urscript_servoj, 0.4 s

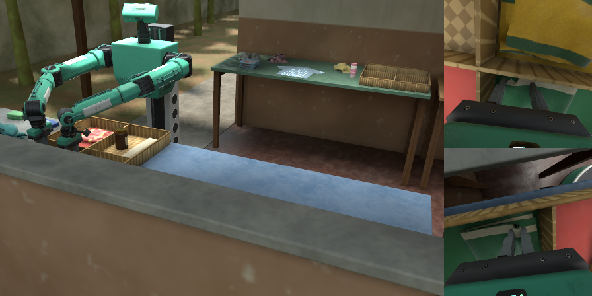R joints 85 11 -93 44 92 -87 -56, 769 -123 44, -9 1 -100, -100 1 9, 13. L joints 90 2 -112 43 107 -75 -52, 764 34 20, -1 0 -100, 100 -1 -1, 47. Torso joints 556. Base. Camera 2147 1338 903, -84 -34 -41, -39 92 2
servoj([1.4781, 0.1953, -1.6243, 0.7721, 1.6086, -1.5234, -0.9834]) # right
rq_move(225) # right
servoj([1.5630, 0.0342, -1.9609, 0.7507, 1.8642, -1.3017, -0.8999]) # left
rq_move(147) # left
set_torso([0.556])
set_base([0.000, 0.000, 0.0000])

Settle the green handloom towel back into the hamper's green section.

servoj([1.4671, -0.0092, -1.6116, 0.3350, 1.6525, -1.6882, -1.2119]) # right
rq_move(235) # right
servoj([1.5585, 0.0321, -1.9621, 0.7462, 1.8647, -1.3031, -0.9033]) # left
rq_move(146) # left
set_base([0.000, 0.000, -0.0001])
